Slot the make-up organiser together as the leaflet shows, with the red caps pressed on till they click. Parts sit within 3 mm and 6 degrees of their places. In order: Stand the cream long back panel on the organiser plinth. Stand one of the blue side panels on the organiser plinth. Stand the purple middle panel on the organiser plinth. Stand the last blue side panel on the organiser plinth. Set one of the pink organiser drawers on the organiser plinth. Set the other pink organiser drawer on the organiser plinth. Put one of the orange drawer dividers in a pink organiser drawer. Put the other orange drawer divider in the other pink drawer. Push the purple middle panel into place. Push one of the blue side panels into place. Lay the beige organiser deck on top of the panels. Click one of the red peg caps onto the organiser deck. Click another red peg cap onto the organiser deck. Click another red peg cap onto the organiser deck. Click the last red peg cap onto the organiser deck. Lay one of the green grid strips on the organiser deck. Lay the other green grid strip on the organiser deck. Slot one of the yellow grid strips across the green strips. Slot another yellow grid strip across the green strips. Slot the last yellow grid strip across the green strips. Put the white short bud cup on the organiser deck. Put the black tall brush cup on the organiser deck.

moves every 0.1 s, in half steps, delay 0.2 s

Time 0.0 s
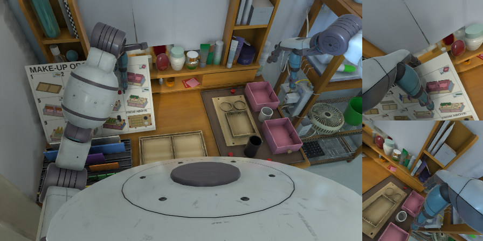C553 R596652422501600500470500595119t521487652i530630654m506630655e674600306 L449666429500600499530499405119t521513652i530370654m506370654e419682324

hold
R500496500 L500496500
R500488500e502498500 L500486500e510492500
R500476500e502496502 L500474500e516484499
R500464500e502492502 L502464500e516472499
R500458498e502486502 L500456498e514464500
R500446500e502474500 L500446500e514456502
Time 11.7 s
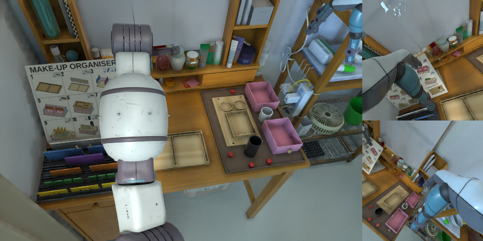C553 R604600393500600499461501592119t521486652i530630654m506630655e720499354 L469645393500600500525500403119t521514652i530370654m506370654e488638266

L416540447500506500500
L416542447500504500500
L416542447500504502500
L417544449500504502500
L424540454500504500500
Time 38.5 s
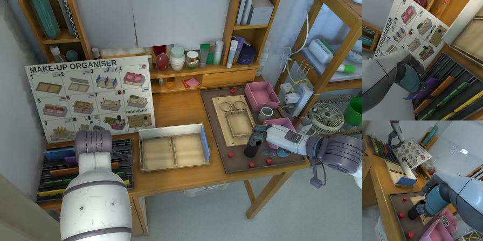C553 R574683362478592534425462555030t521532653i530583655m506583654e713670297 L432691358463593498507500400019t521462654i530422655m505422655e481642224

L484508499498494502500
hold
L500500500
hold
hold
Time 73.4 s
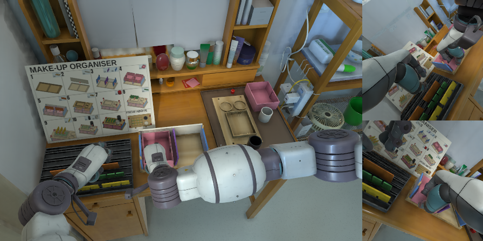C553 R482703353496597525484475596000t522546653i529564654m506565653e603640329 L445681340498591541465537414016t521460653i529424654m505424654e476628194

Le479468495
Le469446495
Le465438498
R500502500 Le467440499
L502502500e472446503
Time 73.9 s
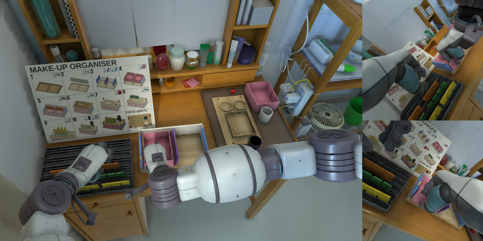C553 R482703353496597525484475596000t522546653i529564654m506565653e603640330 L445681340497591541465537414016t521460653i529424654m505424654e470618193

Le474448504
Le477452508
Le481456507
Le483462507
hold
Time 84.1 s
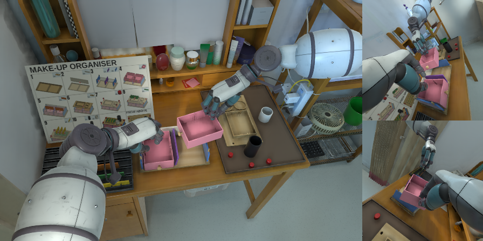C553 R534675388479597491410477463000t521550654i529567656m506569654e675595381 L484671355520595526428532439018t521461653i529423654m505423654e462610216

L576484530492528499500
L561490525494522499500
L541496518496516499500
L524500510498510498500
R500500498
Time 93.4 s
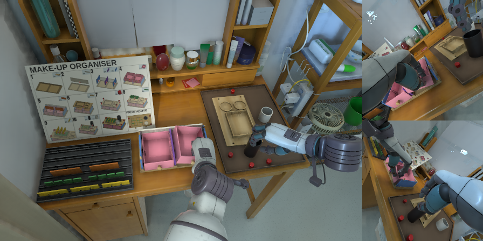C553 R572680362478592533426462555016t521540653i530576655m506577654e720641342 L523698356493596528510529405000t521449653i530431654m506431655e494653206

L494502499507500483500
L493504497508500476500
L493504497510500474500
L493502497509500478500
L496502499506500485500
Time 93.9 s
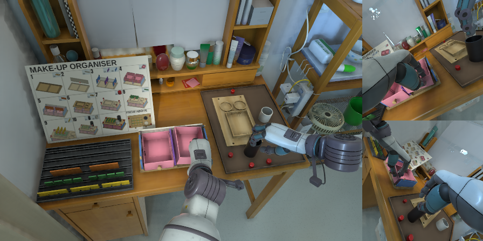C553 R572680362478592533426462555016t521540653i530576655m506577654e720641342 L523698355507594533515531406000t521449653i530431654m506431655e492650202

L498500500504500489500
L500500500503500493500
hold
L500506498
L500510498
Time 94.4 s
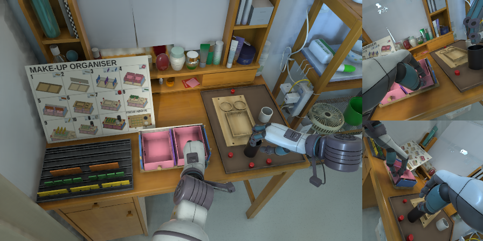C553 R572680362478592533426462555016t521540653i530576655m506577654e720641342 L522698355517592536519533408000t521449653i530431654m506431655e491648200

L500510500
L501508504498500500500
L501506508492500499500t503486495i499511496
L499504508489500498500
L497502509489500498500
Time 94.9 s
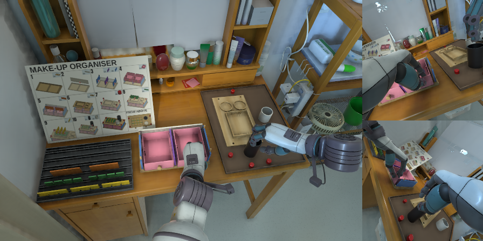C553 R572680362478592533426462555016t521540653i530576655m506577654e720641342 L522700355517592536519533407000t521449653i530431654m506431655e492649200

R500500500 L497500507492500499500
L499500504
L500500502498500500500
L500500500
hold
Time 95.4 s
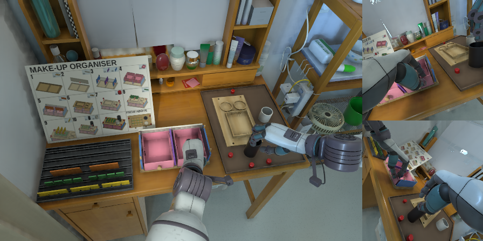C553 R572680362478592533426462555016t521540653i530576655m506577654e720641342 L522701357518594529519525405000t521449653i530431654m506431655e489648205

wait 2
Lt502493498i500505498m500504499
L500498500t500499500i500501500m500501500
Lt500501500i500499500m500499500
L500496500
Lt500501499i500499499m500499499
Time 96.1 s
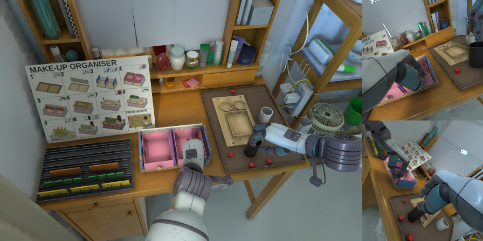C553 R572680362478592533426462555016t521540653i530576655m506577654e720641342 L522701357518594528519525405000t521451653i530430655m505431656e489647206

L500494500i500499500m500499500
L500478500t500505500i500495500m500494500
L498462498i500497500m500498499
L482450499496500501500t501506500i500495500m500496499
L457450497494500503500t501505500m500497499
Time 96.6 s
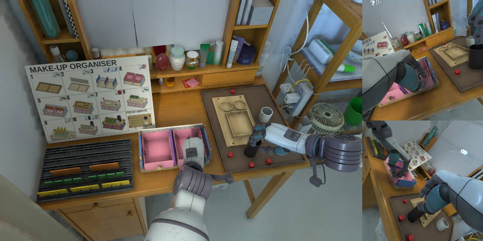C553 R572680362478592533426462555016t521540653i530576655m506577654e720641342 L522696357518594529519525405009t521455653i530426654m505426655e487646205

L429456497493500505500m500497500
L408474495491500506500i500500501
L398482496489500506500i500501500
L396488495489500506500
L396492495489500506500e458436505
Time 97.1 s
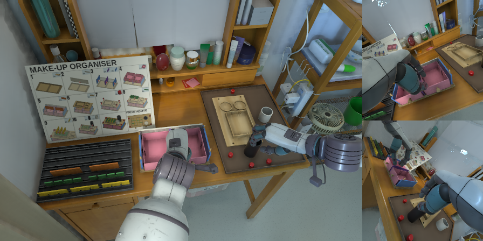C553 R572680362478592533426462555016t521540653i530576655m506577654e720641342 L503687356514597522518519404016t521460653i530423655m505423654e475632207

L396496495491500508500
L396498495491500508500
L395504493489500506500
L396504495489500506500
L396508495489500508500
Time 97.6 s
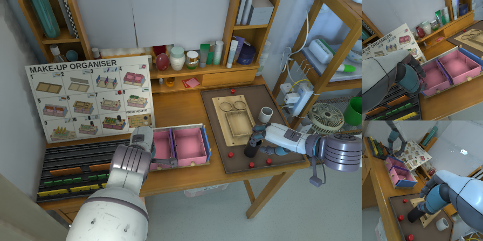C553 R573680362478592533426462555016t521540653i530576655m506577654e720640342 L478686354509599514517512402016t521460653i530424654m505423654e468620208

L398514494491500508500
L400518494491500508500
L410524496491500508500
L425528498491500508500
L449532498
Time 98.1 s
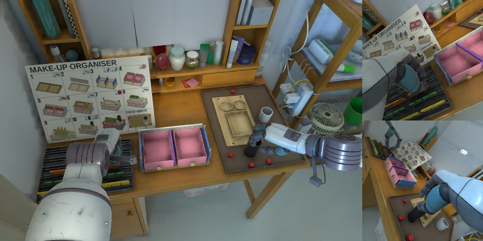C553 R572680362478592533426462555016t521540653i530576655m506577654e720640342 L448691352502600504516503401016t521460653i530424654m505423654e465615214

L471526499497498505500
L491518497
L498506498498500502500
hold
hold
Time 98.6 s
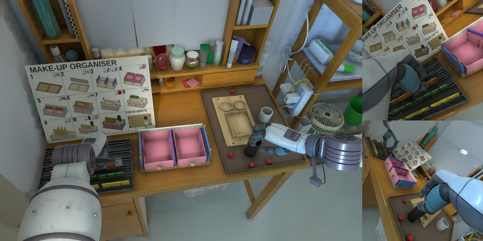C553 R572680362478592533426462555016t521540653i530576655m506577654e720640342 L440696351500600500516500401016t521460653i530424654m505423654e465617217

hold
L500514500
L500530498
L502536498
L500528500t500499500i500501500m500501500
L500516500t500496500i500504500m500505500
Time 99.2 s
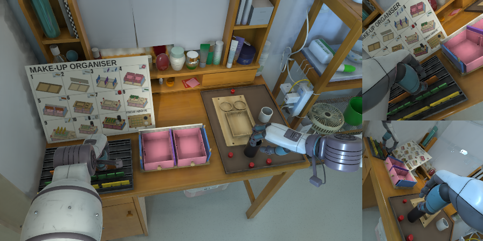C553 R573680362478592533426462555016t521540653i530576655m506577654e720640342 L440699351500600500516500401016t521460653i530424654m505423654e466618217

L500508500
L500502500t500496500i500504500m500505500
Lt500497500i500504500m500505500
Lt500497500i500504500m500505500
Lt500497500i500505500m500505500
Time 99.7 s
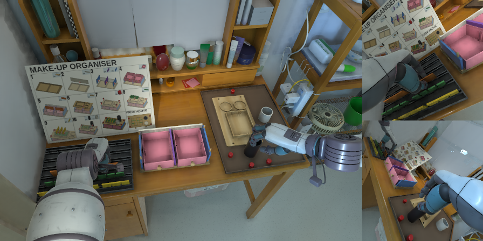C553 R572680362478592533426462555016t521540653i530576655m506577654e720640342 L440704351500600500516500401008t522456653i530428654m505428654e467620218

Lt500496500i500505500m500501500
Lt500499500i500501500m501501500
L500498500t500493497i500503498m501502498
L500480500t501488496i500506497m501505498
L504456501t501487495i500508496m500505497
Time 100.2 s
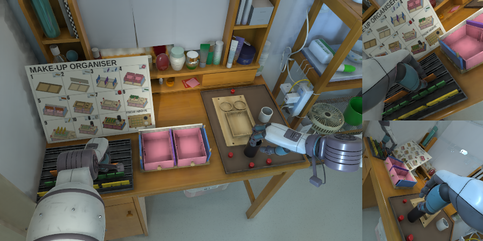C553 R573680362478592533426462555016t521540653i530576655m506577654e720640342 L441703351500600500516500401002t522454654i530433655m505432655e467620218

L517430505i500508497
L536418510t501488496m500505498
L557420517e487472496
L578432522500502498500
L589448526
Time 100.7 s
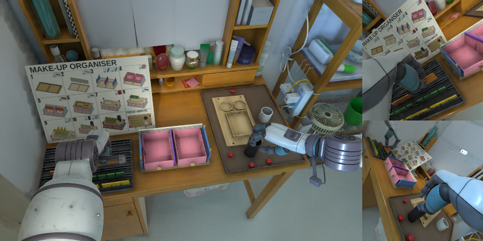C553 R572680362478592533426462555016t521540653i530576655m506577654e720640342 L444690352499600500516500401000t522452652i530433654m506433654e464615216

L594458527
L598470529
L600478530
L604488530
L604492532
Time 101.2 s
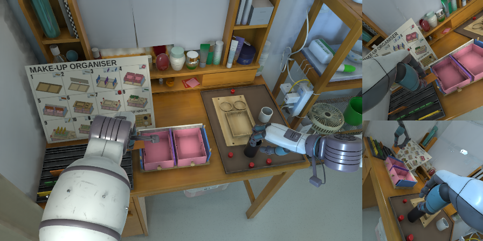C553 R572680362478592533426462555016t521540653i530576655m506577654e720640342 L467677359500600500516500401000t522453652i530433654m506433654e464615219

L602498532
L602506530e524540547
L602516528e528542548
L600524528e534546547
L587534526
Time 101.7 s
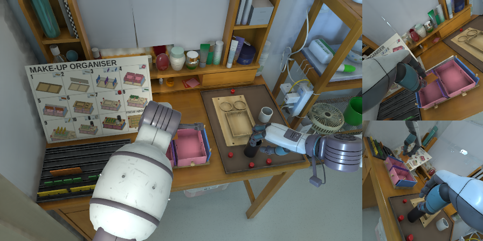C553 R572680362478592533426462555016t521540653i530576655m506577654e720641342 L498676368500600500516500401000t522453652i530433654m506433654e472628232

L573540523
L547542513
L521532507
L506520501
hold
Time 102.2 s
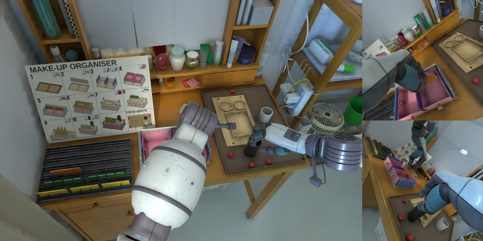C553 R573680362478592533426462555016t521540653i530576655m506577654e720640342 L516684373500600500516500401000t522453652i530433654m506433654e479637239

hold
hold
hold
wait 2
L500502500501502506500
L502502500502502510500
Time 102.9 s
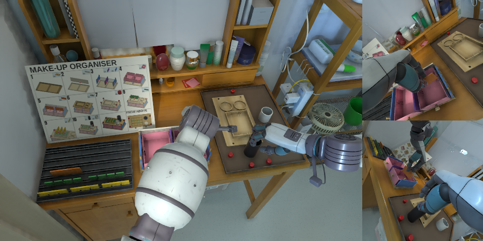C553 R572680362478592533426462555016t521540653i530576655m506577654e720640342 L516687373500600500516500401000t522453652i530433654m506433654e480638239

L504504499504502514500
L504506499505504517500
L502506500503504516500
L502502500502502510500
hold
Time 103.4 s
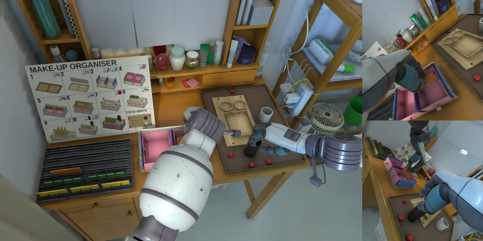C553 R572680362478592533426462555016t521540653i530576655m506577654e720640342 L516688373490599503513504401000t522453652i530433654m506433654e481639239

L500502500500500502500
L500504500t502488496m500505497
L500508500
L500508500
L500506500500500498500
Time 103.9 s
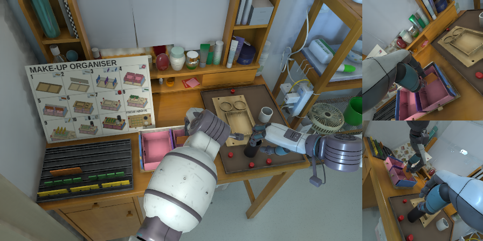C553 R572680362478592533426462555016t521540653i530576655m506577654e720640342 L516689373485599503512505401000t522453652i530433654m506433654e481640239

L500504500501500496500
L498504500501500494500
L496508499
L498510498
hold
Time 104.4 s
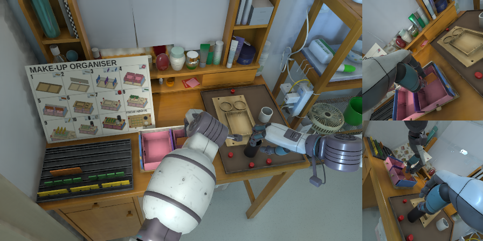C553 R572680362478592533426462555016t521540653i530576655m506577654e720640342 L516690373488599504512505401000t522453652i530433654m505434654e481640239

L500502500
hold
hold
L498514500500500498500
L498528500
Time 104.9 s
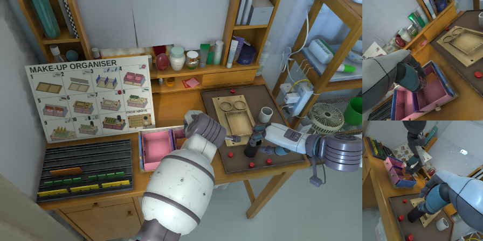C553 R573680362478592533426462555016t521540653i530576655m506577654e720640342 L516691373489599504512505401000t522453652i530433654m505434654e481640238

L498540498
L500538500
L500532500
L500522500t501491498i499506498m501504499e502502500
Lt500497499i500502499m500501499
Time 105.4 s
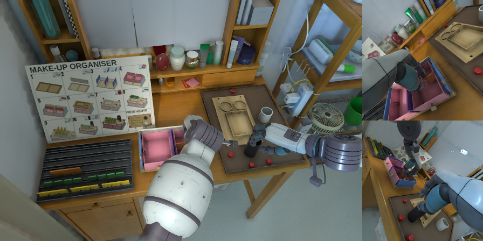C553 R572680362478592533426462555016t521540653i530576655m506577654e720640342 L516700373490599503512505401000t522453652i530433654m505433654e484643237

Lt500501500i500499500m500499500
L500502498
Lt500501500i500499500m500499500
L500498500i500499500m500499500
L500492500t500503500i500497500m500497500
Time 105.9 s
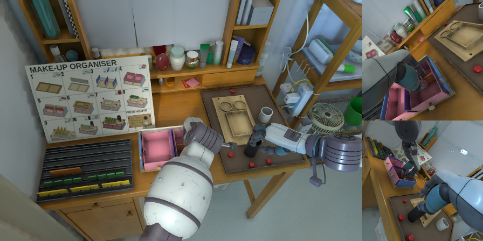C553 R573680362478592533426462555016t521540653i530576655m506577654e720640342 L516701373489599504512505401002t522454653i530431654m505432654e483643237

L500476500t500504500i500496500m500496500
L498458498t500501500i500498500m500498500
L479446493500500498500t500504500i500496500m500495500
L454444489i500496500
L422454482499498496500t500503500
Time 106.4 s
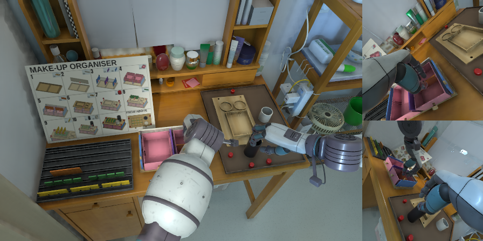C553 R572680362478592533426462555016t521540653i530576655m506577654e720640342 L516695373490599504512505401009t522457653i530428654m505428654e482641237

L403472475
L394484473497500496500
L392490473e461444462
L393494475499498496500e466446463
L393500475
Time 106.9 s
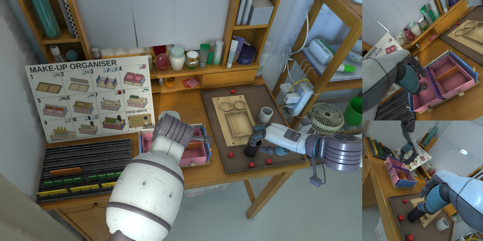C553 R572680362478592533426462555016t521540653i530576655m506577654e720640342 L493686367492600503513504401016t522460653i530424654m505424654e473630229

L392502473500498498500
L392504473500498498500
L393506475499498496500
L393508475
L392508473498500498500
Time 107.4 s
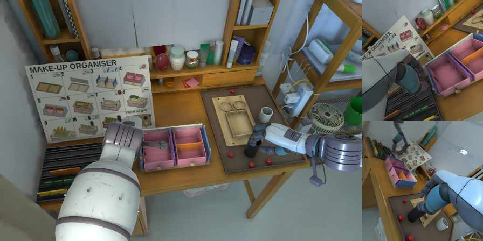C553 R572680362478592533426462555016t521540653i530576655m506577654e720640342 L462686359495600502515503401016t522460653i530424654m505424654e465616219

L392510473498500498500
L395512475500498498500
L394516473500498498500
L394516473500498498500
L395518475500498498500
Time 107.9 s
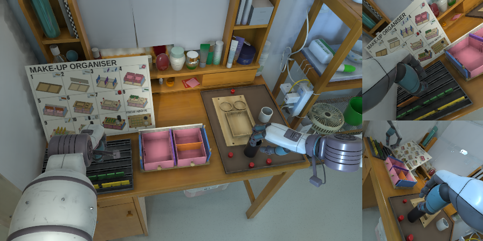C553 R572680362478592533426462555016t521540653i530576655m506577654e720640342 L436689353497600501515501401016t522460653i530424654m505424654e463612218

L403520477
L416522479498500498500
L439522486
L462516492500498500500
L483510495
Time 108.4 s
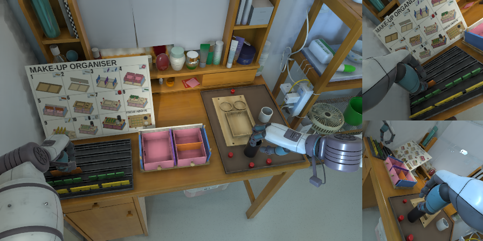C553 R572680362478592533426462555016t521540653i530576655m506577654e720640342 L411694347500600500515500401016t522460653i530424654m505424654e463613222

hold
hold
hold
hold
hold
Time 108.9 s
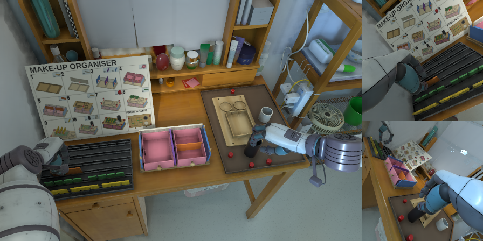C553 R572680362478592533426462555016t521540653i530576655m506577654e720640342 L408696346500600500516500401016t522460653i530424654m505424654e464615225

hold
hold
hold
hold
hold
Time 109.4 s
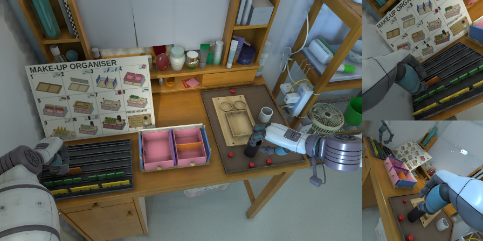C553 R572680362478592533426462555016t521540653i530576655m506577654e720640342 L408696346500600500516500401016t522460653i530424654m505424654e464615225

hold
hold
hold
hold
hold
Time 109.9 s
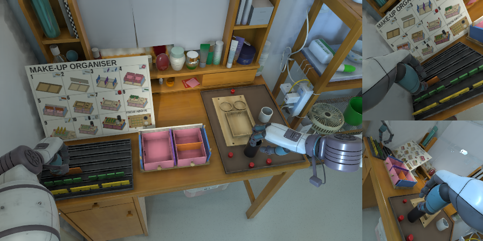C553 R572680362478592533426462555016t521540653i530576655m506577654e720640342 L408696346500600500516500401016t522460653i530424654m505424654e464615225

hold
hold
hold
hold
hold
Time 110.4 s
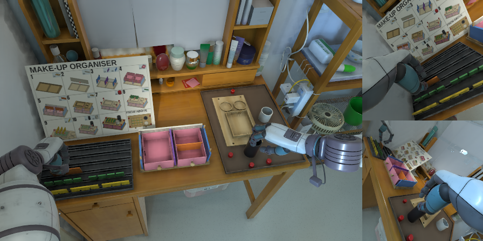C553 R572680362478592533426462555016t521540653i530576655m506577654e720640342 L408696346500600500516500401016t522460653i530424654m505424654e464615225

hold
hold
hold
hold
hold
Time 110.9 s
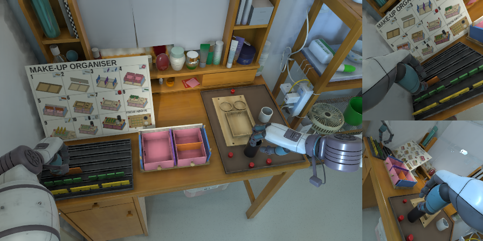C553 R572680362478592533426462555016t521540653i530576655m506577654e720640342 L408696346500600500516500401016t522460653i530424654m505424654e464615225

hold
hold
hold
hold
hold
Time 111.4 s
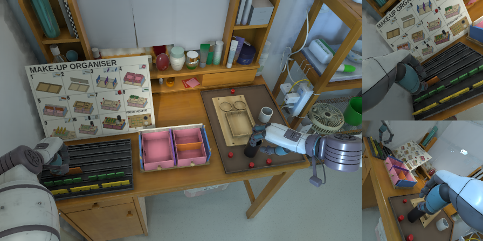C553 R572680362478592533426462555016t521540653i530576655m506577654e720640342 L408696346500600500516500401016t522460653i530424654m505424654e464615225

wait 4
L500516500e501500506
L502532502e504508510
L502536502
L502532500m500501500
L498516500t499496500i500504500m500504500
hold
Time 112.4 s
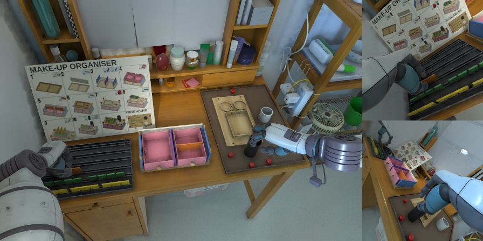C553 R572680362478592533426462555016t521540653i530576655m506577654e720640342 L408702346500600500516500401016t522460653i530424654m505424654e465616226

L500504500m500505500
Lt500497500i500504500m500505500
Lt500497500i500504500m500505500
Lm500505500
Lt500497500i500504500m500504500
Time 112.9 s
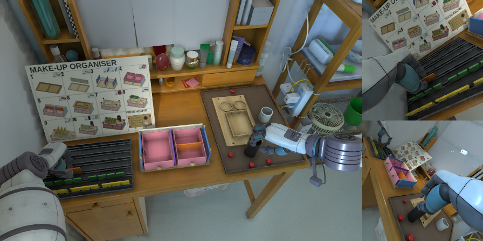C553 R572680362478592533426462555016t521540653i530576655m506577654e720640342 L408704346500600500516500401005t521456653i530429654m505431654e465618227

Lt500502500i500504500m501500500
L502496500i500504500
L509482503t501495499i499501499m500503499
L521466507t501488497i499503498m500505498
L551454514t502484495i499505497m500506498
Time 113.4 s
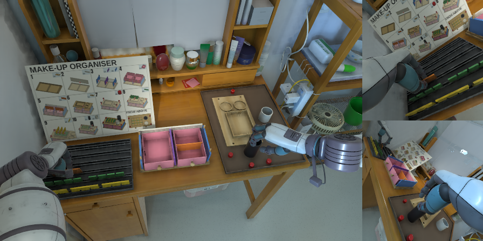C553 R572680362478592533426462555016t521540653i530576655m506577654e720640342 L408703346500600500516500401003t521457653i530434655m506433655e465617227

L582454521i500507497
L598456529500502500500i500508497
L602458530t501488497
L602462530
L602466530e496492499
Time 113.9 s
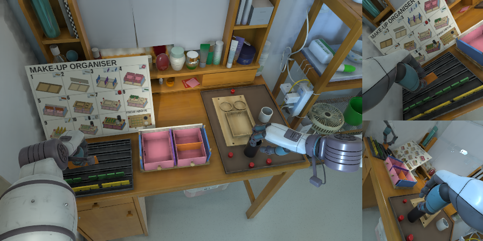C553 R573680362478592533426462555016t521540653i530576655m506577654e720640342 L426691351499600500516500401000t522453652i530433654m506434655e463613221

L602466530
L604468530
L606472531
L606476531
L607484533
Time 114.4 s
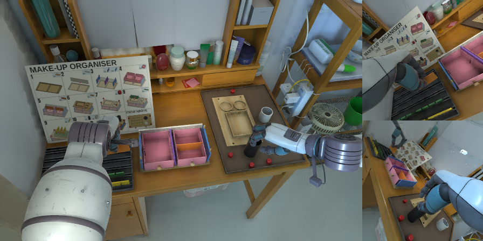C553 R572680362478592533426462555016t521540653i530576655m506577654e720640342 L454682359499600500516500401000t522453653i530433654m506434655e463612220

L604492532
L596510529
L581526523t500488496m500506497
L553536516e515526520
L526532508
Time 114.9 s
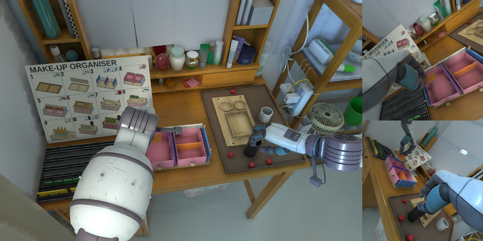C553 R573680362478592533426462555016t521540653i530576655m506577654e720640342 L481681367499600500516500401000t522453653i530433654m506434655e466620227

L507518503
hold
hold
hold
hold
hold
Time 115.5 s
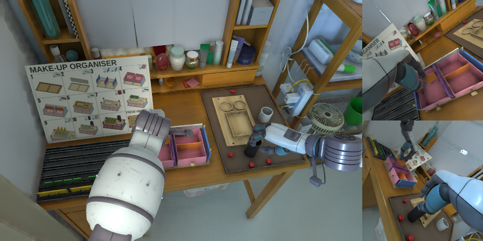C553 R572680362478592533426462555016t521540653i530576655m506577654e720640342 L486686369499600500516500401000t521453653i530432654m505434655e469624230

hold
L502504500503506504500
L502508500505512507500
L504508497505512507500
L502506498503510506500
L502504500503506504500t499489496m501506497
